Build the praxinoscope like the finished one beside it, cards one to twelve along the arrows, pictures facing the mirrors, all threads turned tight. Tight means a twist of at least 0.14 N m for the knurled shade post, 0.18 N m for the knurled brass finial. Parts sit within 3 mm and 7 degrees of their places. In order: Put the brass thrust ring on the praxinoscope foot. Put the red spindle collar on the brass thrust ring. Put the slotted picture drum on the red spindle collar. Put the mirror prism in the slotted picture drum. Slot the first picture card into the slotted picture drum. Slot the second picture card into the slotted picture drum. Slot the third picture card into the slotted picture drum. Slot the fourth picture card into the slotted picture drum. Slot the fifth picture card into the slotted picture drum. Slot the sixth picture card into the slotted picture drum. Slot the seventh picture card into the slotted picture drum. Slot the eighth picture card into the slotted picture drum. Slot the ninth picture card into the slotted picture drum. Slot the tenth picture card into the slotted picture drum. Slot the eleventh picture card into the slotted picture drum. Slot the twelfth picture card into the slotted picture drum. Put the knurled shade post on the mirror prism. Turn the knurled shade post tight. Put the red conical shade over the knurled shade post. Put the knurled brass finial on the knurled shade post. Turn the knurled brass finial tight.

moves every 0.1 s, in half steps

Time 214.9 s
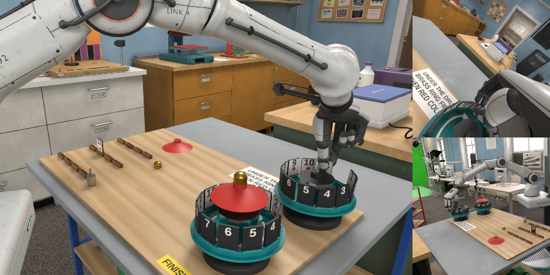C520 R578583444505600507555492583016t521548677i533584678m509585678r486556588l470556581e466494376

R499496498l500500503
R499470498r500500503l500500502
R496440500r500501502
R472434515499502498500r500501502
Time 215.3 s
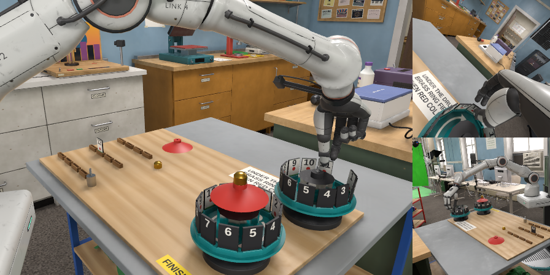C520 R578577444505600507555491583016t521548677i533584678m509585678r486556592l469556584e465492376

R439458534500504500500
R415484548
R405500556498504501500
R405508556498504501500
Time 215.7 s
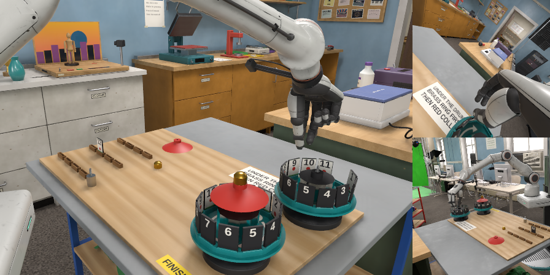C520 R561572453506600507557491581016t521548677i533585678m509585678r486557593l469556584e453479378

R405510556500504500500
R402510555500504500500
R404508554501504502500
R406508553501504502500
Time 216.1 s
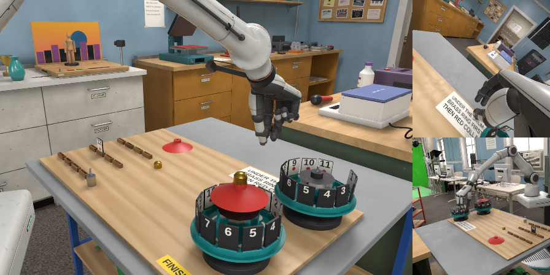C520 R540575466506600507560491579016t521548677i533585678m509585678r486557593l469556584e441471382

R406508553498504501500
R401508553498504501500
R401508549
R404508545501502502500
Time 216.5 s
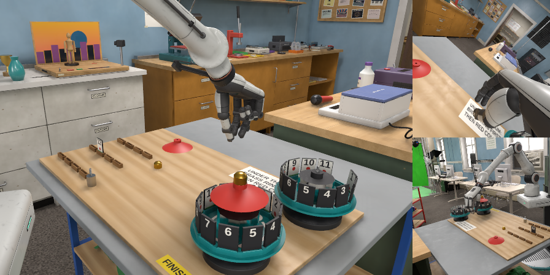C520 R519577478506600506563491577016t521548677i533585678m509585678r486557593l469556584e431466385

R404508545501504502500
R408506540501504502500
R416506534501504502500
R423504530
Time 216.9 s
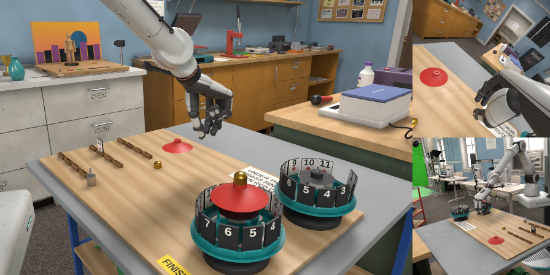C520 R500579487506600506565491576016t521548677i533585678m509585678r486557593l469556584e423463386

R423506530501504502500
R421506530
R413506531500504500500
R406508531498504501500
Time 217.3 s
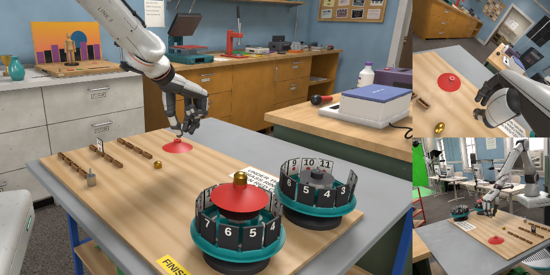C520 R483581494506600506567491574016t521548677i533585678m509585678r486557593l469556584e416462388

R395510532498504501500
R394510530501504502500
R394510530501504502500
R394508530500504500500
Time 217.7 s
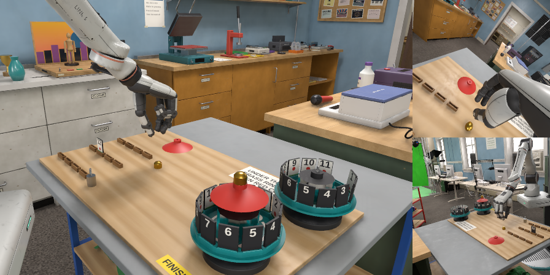C520 R460583501506600506569491571016t521548677i533585678m509585678r486557593l469556584e408462391

R393510528500504500500
R397510526501504502500
R397510528499504503500
R396510529499504503500
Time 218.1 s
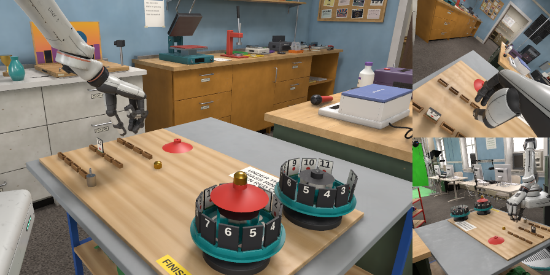C520 R436585508506600506572491569016t521548677i533585678m509585678r486557593l469556584e400463395

R396510529501504502500
R399510527500504500500
R417518522
R452540511499502503500
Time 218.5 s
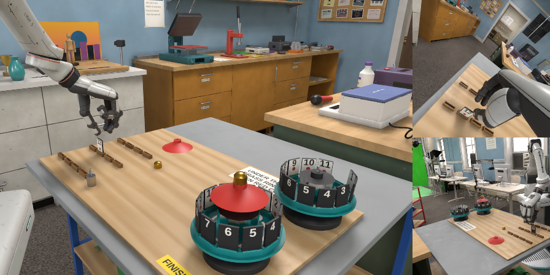C520 R415589514507600506574491567016t521548677i533585678m509585678r486557593l469556584e392466401

R486548503
R499538498501500502500
R501520497
R501510497
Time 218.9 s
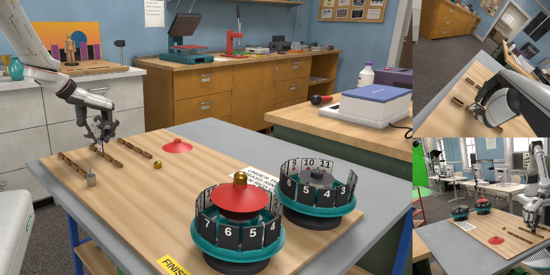C520 R413597515506600505575492566016t521548677i533585678m509585678r486557593l469556584e391470406

R502506499
hold
R501498497
hold
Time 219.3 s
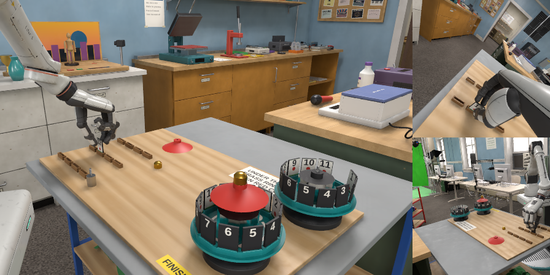C520 R413598515506600506575492566016t521548677i533585678m509585678r486557593l469556584e392470406

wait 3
R502500499
hold
hold
R501498497
hold
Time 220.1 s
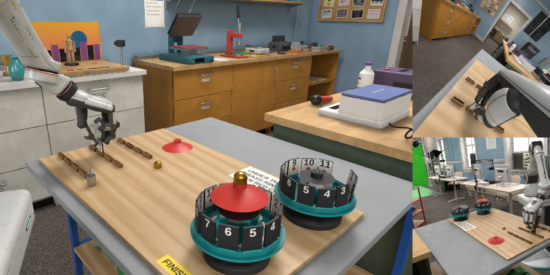C520 R413598515506600506575492566016t521548677i533585678m509585678r486557593l469556584e392470406

Rt500502500i500499500m500498500
Rt500505500i500496500m500495500
hold
Rt500505500i500496500m500495500
Rt500504500i500496500m500495500
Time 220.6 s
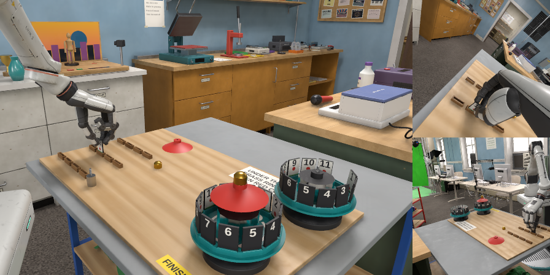C520 R413598515506600506575492566006t521553677i533580678m509580678r486557593l469556584e392470406

Rt500504500i500496500m500495500
Rt500504500i500495500m500495500
Rt500499500i500495500m500500499
Rt500504498i500499499m500498498
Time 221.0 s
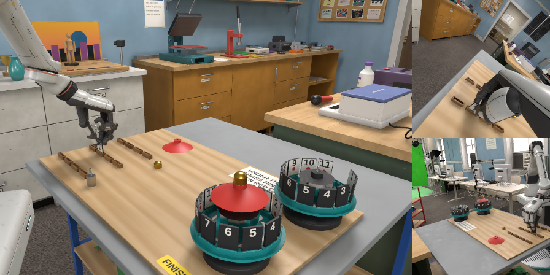C520 R413598515506600506575492566001t521554677i534576679m509576679r486557593l469556584e392470406

Rt501509497i499499499m500497498r500501497l501500497
R501498497t501513496i499498498m500495498r500500496l501501496
R501480497t501511497r500500496
R503462496i499496498r500500496l501501496
